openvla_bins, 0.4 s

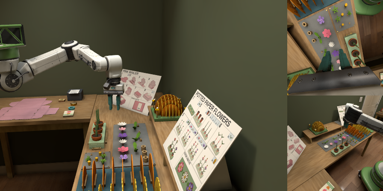R -146 59 1298, 0 96 29, -100 -2 8, 28. Base. Camera 1445, -1 -96 -29

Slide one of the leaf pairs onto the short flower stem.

177 180 124 128 109 122 76 128 128 128
